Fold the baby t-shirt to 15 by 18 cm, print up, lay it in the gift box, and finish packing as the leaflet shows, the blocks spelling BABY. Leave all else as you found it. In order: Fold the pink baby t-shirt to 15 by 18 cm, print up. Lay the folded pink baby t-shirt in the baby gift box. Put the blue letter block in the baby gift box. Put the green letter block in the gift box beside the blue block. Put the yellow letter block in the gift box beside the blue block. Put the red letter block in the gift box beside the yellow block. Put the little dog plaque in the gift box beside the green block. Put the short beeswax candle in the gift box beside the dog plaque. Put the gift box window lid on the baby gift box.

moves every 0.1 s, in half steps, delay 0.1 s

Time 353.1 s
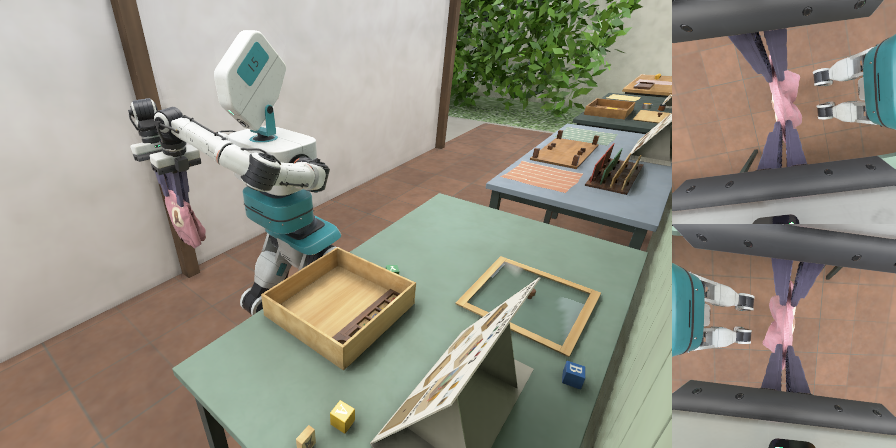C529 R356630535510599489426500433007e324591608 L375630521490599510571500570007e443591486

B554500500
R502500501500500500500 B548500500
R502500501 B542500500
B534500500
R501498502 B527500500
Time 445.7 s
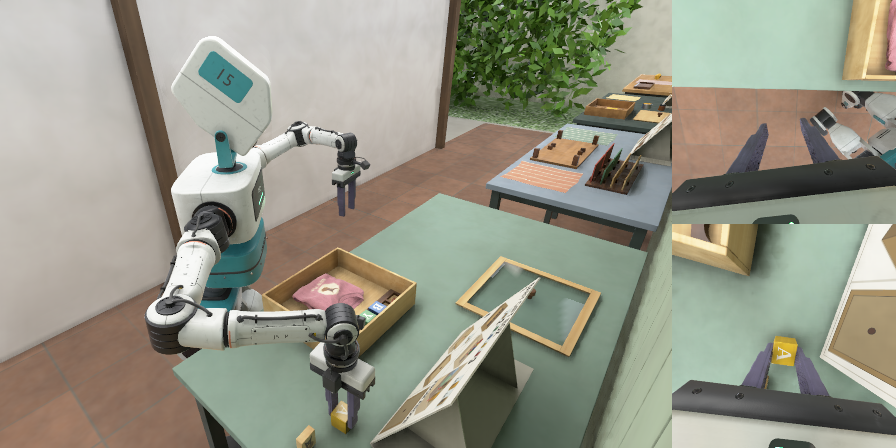C529 R500696387501600500581499441039e423621384 L504669581500600499447499415060e461609641

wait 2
R498484499
R498466499
R498444499
R500430500
R500424500
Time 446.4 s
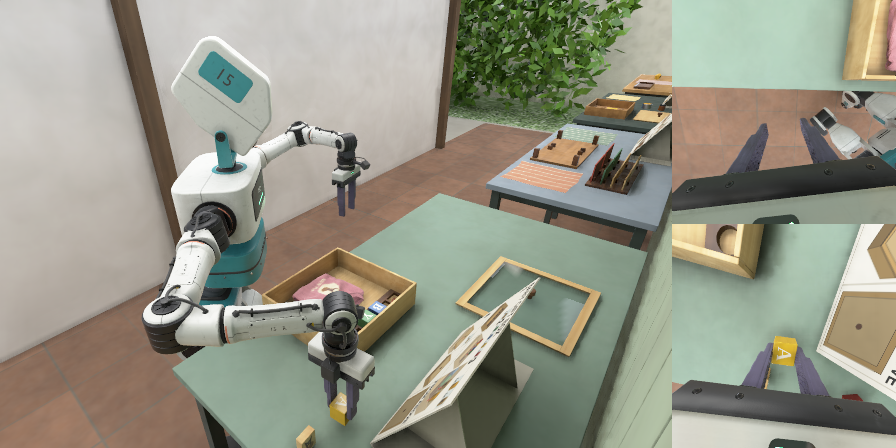C529 R499685386501600500581499441039e422621384 L504669581500600499447499415060e461609641

R501426504
R504438518
R506452533
R507472552500502500500
R507490568
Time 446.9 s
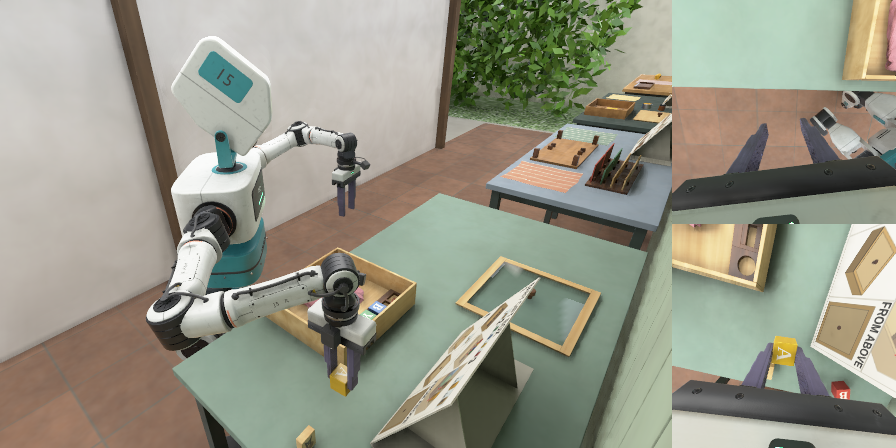C529 R500669394501600500581499441039e426619384 L504669581500600499447499415060e461609641

R509496575500502500500
R511496575500504500500e529484506 Le498500499
R510496577502504501500
R511494575502504501500
R509498575502504501500
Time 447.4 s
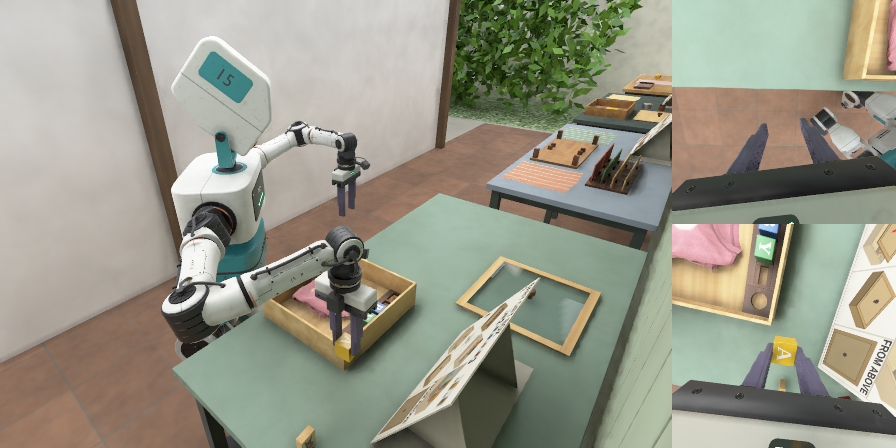C529 R503668415501600500579499438039e434616386 L504669581500600499447499415060e461609641

R511498573
R514498572502502501500
R520502572500504500500
R529506568
R536508566502502501500e558480530
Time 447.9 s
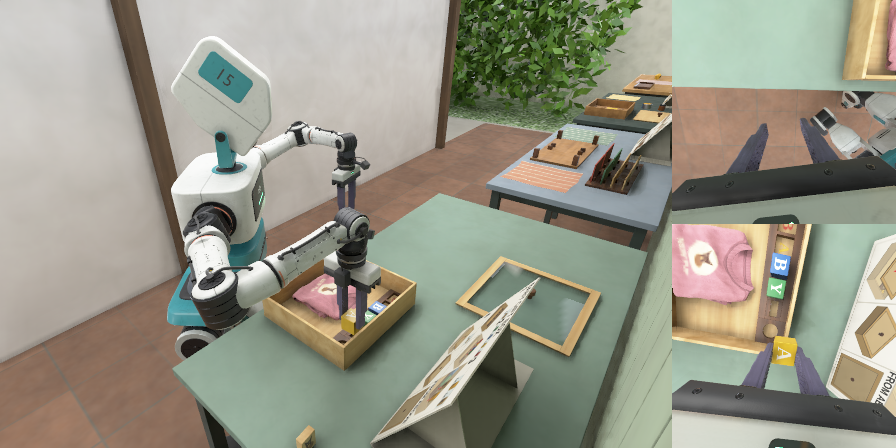C529 R508669435501600499577499436039e448612391 L504669581500600499447499415060e461609641

R539510564e556482532
R537510564501502498500e553486533
R536508566e554488537
R538508566501502498500e553490541
R538508566e552490545
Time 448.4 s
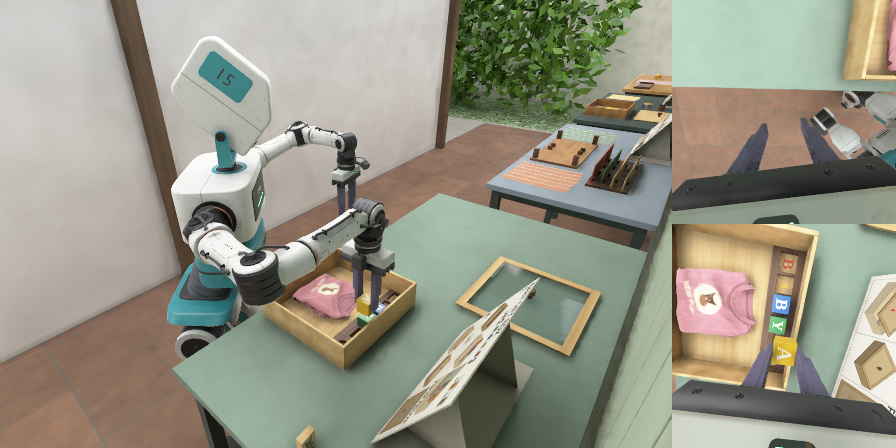C529 R519671453501600500575499434039e464608401 L504669581500600499447499415060e461609641

R538508566501502498500
R538510568
R537510570500502500500
R537516562
R534526551502502499500
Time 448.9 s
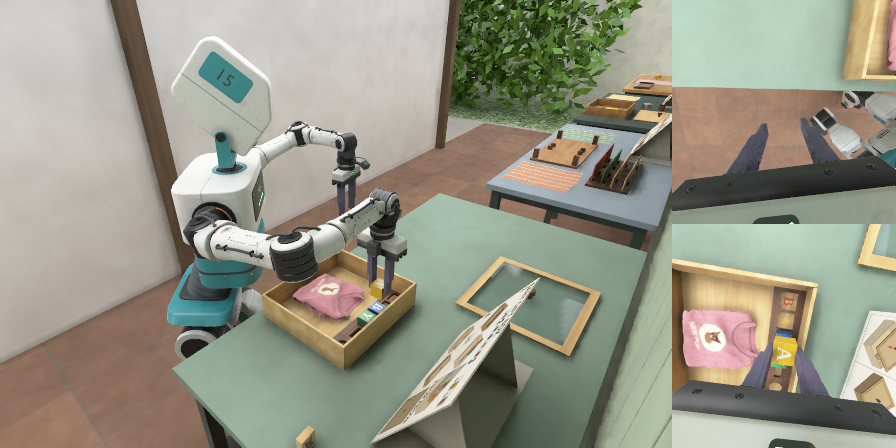C529 R530675471500600499574499433039e478607417 L504669581500600499447499415060e461609641

R524546533
R516560519501500498500
R506556508e508518508
R501540502
R499520502
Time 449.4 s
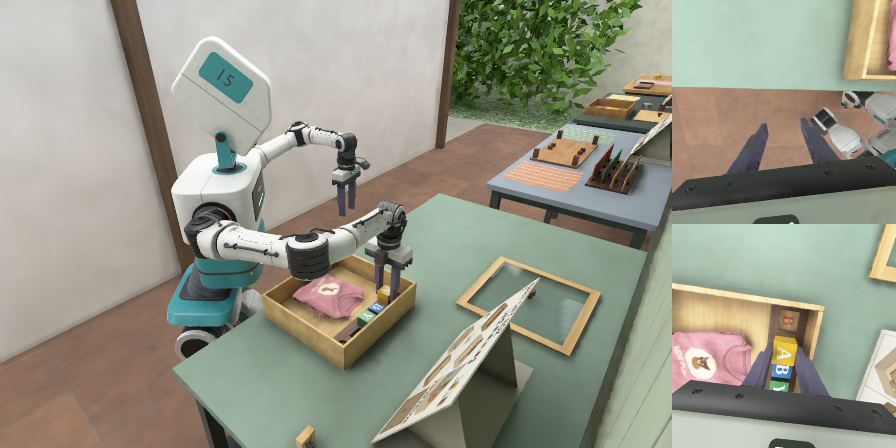C529 R534688477501600500574499433039e482612421 L504669581500600499447499415060e461610641

hold
hold
R499500498
hold
R501502498
